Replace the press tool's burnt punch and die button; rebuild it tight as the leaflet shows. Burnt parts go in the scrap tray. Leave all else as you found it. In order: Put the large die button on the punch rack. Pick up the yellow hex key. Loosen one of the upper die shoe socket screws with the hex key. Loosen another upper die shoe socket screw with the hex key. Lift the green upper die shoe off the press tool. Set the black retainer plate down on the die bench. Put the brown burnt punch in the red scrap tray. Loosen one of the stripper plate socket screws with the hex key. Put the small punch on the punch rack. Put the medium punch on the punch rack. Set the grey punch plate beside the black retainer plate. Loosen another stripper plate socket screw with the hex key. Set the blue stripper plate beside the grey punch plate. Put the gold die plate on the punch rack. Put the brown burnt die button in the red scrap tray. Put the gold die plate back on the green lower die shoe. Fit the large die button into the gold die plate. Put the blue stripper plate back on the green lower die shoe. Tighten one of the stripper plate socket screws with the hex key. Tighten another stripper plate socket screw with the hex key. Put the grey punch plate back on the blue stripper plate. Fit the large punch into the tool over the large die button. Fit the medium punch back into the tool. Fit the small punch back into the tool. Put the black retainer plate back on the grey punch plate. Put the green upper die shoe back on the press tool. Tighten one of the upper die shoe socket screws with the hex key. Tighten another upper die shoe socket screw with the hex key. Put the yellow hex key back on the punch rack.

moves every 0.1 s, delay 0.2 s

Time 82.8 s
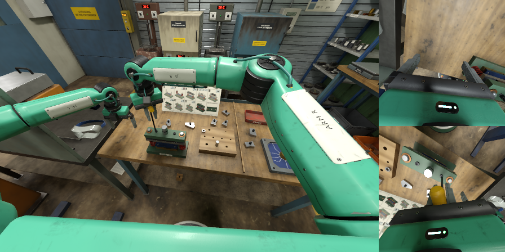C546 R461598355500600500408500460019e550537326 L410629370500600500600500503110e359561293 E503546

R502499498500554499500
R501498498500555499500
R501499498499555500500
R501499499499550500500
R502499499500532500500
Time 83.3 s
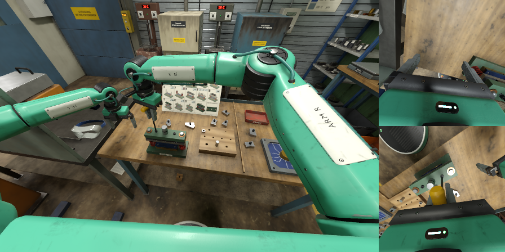C546 R461598355500600500417500556019e549533324 L410629370500600500600500503110e359561293 E503546

R501499499500512500500
R501498498500502500500
hold
R501499499
R501500499
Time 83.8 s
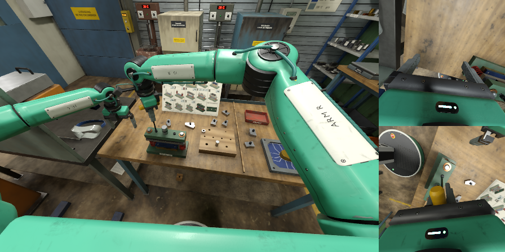C546 R461598355500600500453500588019e548531324 L410629370500600500600500503110e359561293 E503546

R501504499
R501507500
R501505499
R501502499
hold
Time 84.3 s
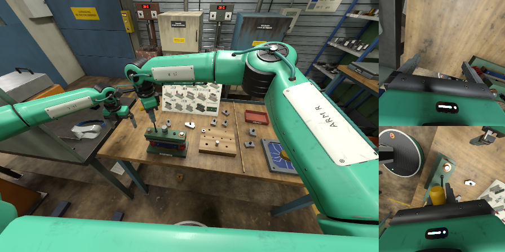C546 R461600356500600500453500588019e548532324 L410629370500600500600500503110e359561293 E503546

hold
R501501499500478500500
R501501499500455501500
R501501499500445501500
R501501499501444501500
R501501499501444501500
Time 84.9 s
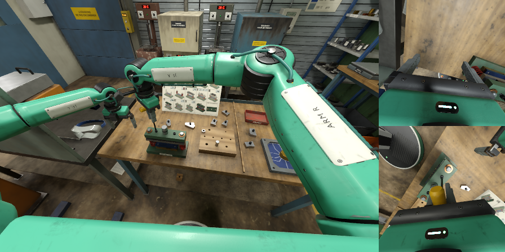C546 R461600356500600500428500569019e548534325 L410629370500600500600500503110e359561293 E503546

R501501500500444501500
R501501500500444501500
R501501500501444501500
R501501500502444501500
R501501500501444502500
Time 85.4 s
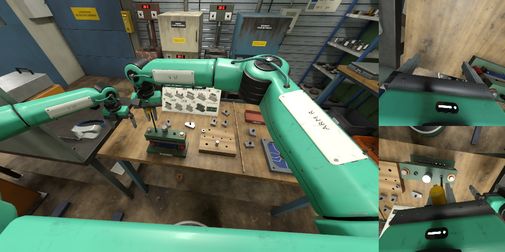C546 R461600356500600499403500474019e549539326 L410629370500600500600500503110e359561293 E503546

R500501501501444502500
R500501501501443502500
R500501500501444502500
R500501500501444502500
R499501499501443502500
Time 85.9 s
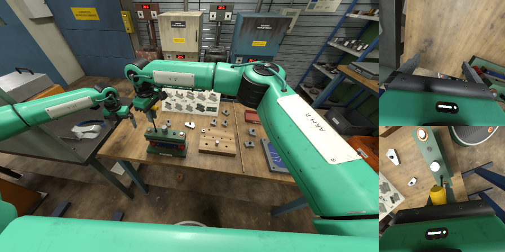C546 R461600356501600499472499404019e549543327 L410629370500600500600500503110e359561294 E503546

R499501499501443502500
R499501499500444502500
R500501499500444502500
R500501498500444502500
R500501498500444502500
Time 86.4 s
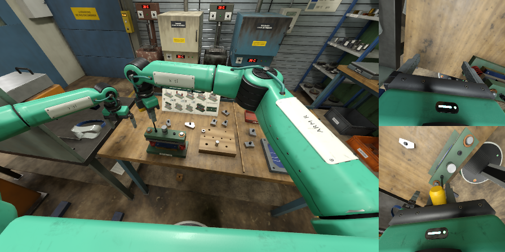C546 R461600356501600500568499427019e549545327 L410629370500600500600500503110e359561293 E503546

R500501498500444501500
R500501498500443501500
R501501498500444501500
R501501499500444500500
R501501499500444500500
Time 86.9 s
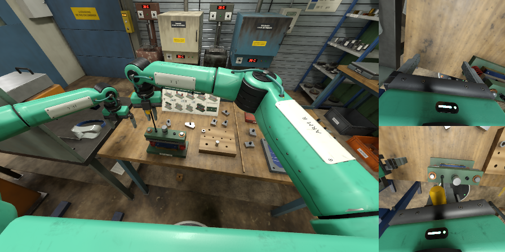C546 R461600356500600501598500520019e550548327 L410629370500600500600500503110e359561293 E503546

R501501499501447500500
R501501499501466501500
hold
hold
R501501499
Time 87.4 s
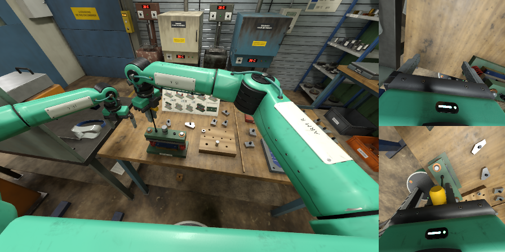C546 R461600356500600500545500589019e550549328 L410629370500600500600500503110e359561293 E503546

R501500499500501500500
R501495499500505500500
R501490499500513500500
R501491499500530500500
R501495498500546500500e498493499
R502498498500553499500
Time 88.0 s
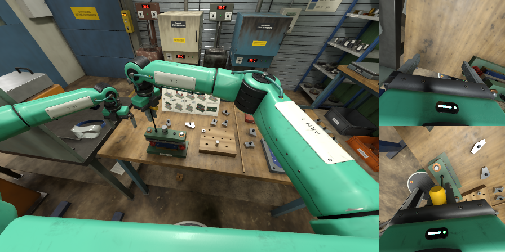C546 R461598356500600500552500585019e550548327 L410629370500600500600500503110e360561293 E503546

R502499499500554499500
R501500498499554500500
R501499499500554500500
R501499499500554500500
R501499498500555500500
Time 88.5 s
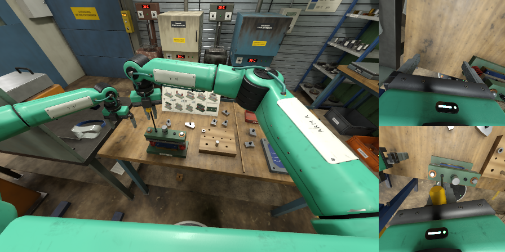C546 R461598356500600500600500509019e550545327 L410629370500600500600500503110e359561293 E503546

R501499498500555500500
R501498498499554500500
R501499499499554500500
R501499499500554499500
R501499498500554499500
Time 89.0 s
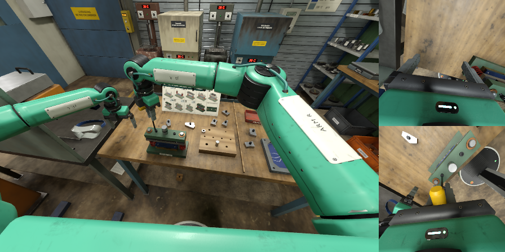C546 R461597356500600500561500421019e550543327 L410629370500600500600500503110e359561293 E503546

R501499498500554500500
R502499499500555500500
R502499499500555500500
R501499499499555499500
R501499498499554499500
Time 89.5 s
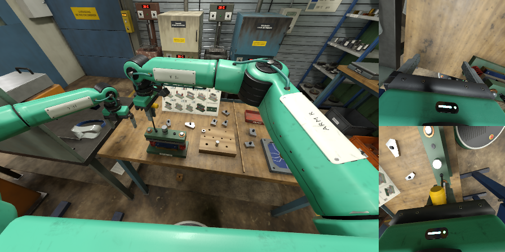C546 R461598356500600500466500406019e550540326 L410629370500600500600500503110e359561293 E503546

R501499498500554500500
R501499499500555500500
R501499499500555499500
R501499498500554499500e494490497
R501499498500554499500
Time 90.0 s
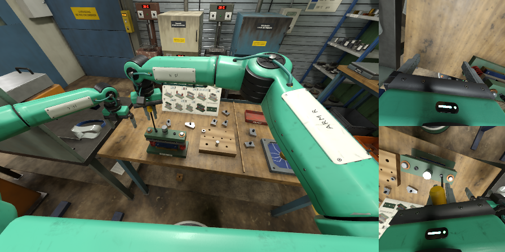C546 R461598356499600500402500479019e549537325 L410629370500600500600500503110e360561293 E503546

R501498499499554500500
R501499499500554500500
R502499499500551499500
R501499498500533500500
hold
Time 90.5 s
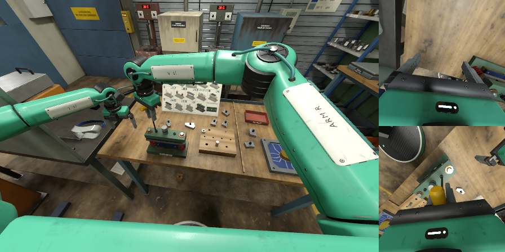C546 R461598356500600500429500571019e548532324 L410629370500600500600500503110e360561293 E503546

hold
R502499499500500500500
hold
hold
R501503499
R501507498
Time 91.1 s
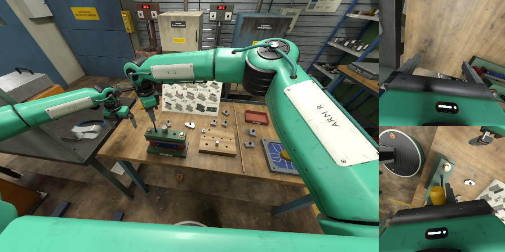C546 R461598356500600500453500588019e548530323 L410629370500600500600500503110e359561293 E503546

R501506498
hold
hold
R501501499500478500500
R501501499500455501500
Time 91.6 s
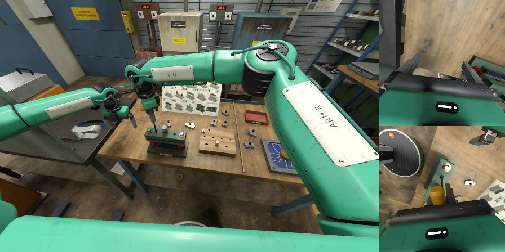C546 R461600356500600501453499588019e548531324 L410629370500600500600500503110e359561293 E503546

R501501499500446501500
R501501499500445501500
R501501499500444501500
R501501499501444501500
R501501499501445501500
